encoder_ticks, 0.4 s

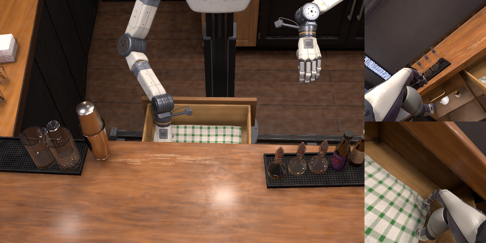R joints 28 26 -43 79 20 -59 36, 591 -193 887, -10 0 -99, 99 1 -10, 83, tips 12 6 124, 21 71 125, 4 136 116, -16 131 110, -31 111 98. L joints 60 90 -72 142 25 -56 75, 463 311 1203, 34 1 -94, -94 -1 -34, 52, tips 15 -13 124, 21 -81 125, 4 -81 126, -13 -81 122, -28 -82 109. Torso joints 901. Base. Camera 1639 40 2453, -61 -10 -79, -7 100 -7
2365,2344,1562,2943,2271,1373,2459,83,12,6,124,21,71,125,4,136,116,-16,131,110,-31,111,98,2725,3067,1230,3662,2337,1416,2898,52,15,-13,124,21,-81,125,4,-81,126,-13,-81,122,-28,-82,109,901,0,0,2048

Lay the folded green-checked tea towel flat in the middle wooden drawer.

2367,2342,1563,2929,2273,1383,2453,83,12,6,124,21,71,125,4,136,116,-15,131,110,-31,112,97,2725,3067,1230,3662,2337,1415,2898,52,15,-12,125,21,-81,125,4,-81,126,-13,-80,121,-28,-82,109,901,0,0,2048
